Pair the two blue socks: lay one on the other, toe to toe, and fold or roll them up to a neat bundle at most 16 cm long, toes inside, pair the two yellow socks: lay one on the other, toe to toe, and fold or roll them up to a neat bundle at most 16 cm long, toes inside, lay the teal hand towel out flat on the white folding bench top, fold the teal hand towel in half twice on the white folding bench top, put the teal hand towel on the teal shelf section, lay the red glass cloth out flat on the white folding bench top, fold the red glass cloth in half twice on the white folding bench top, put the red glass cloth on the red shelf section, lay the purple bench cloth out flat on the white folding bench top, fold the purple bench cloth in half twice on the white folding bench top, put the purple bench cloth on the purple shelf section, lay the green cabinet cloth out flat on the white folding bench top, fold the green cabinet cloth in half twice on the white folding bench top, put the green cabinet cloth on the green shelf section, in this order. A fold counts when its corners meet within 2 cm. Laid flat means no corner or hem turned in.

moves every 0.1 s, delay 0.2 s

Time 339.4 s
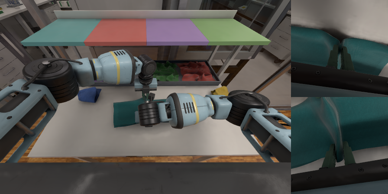C552 R503627315500591542600497504018e580572295 L500620342500600494600501505009e439549302 E500552

R500500500500500500494
R500500500500500500494
R500500500500500500495
R500500500500500500495
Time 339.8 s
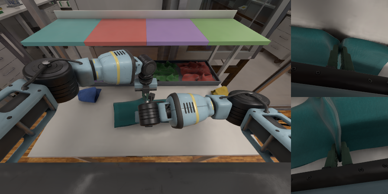C552 R504627315501591542600497504010e580572295 L500620342500600494600501505009e439549302 E500552

R500500500500500500495
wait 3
R500498500 L500498500
R501495500 L501495500
R501490500 L501491500
R502487500 L502489500500501499500
R502484500500501501500 L502485500
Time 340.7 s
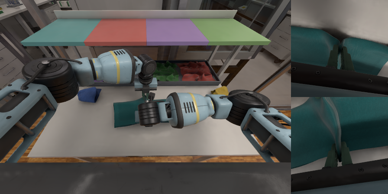C552 R504626315501591542600497504010e580572295 L500620342500600494600501505009e439548302 E500552

R502481500e503489503 L503483500500501500500
R502479500e502487504 L503482500500501500500
R502479500501501500500e502488503 L504482500
R502480500 L503482500500501499500
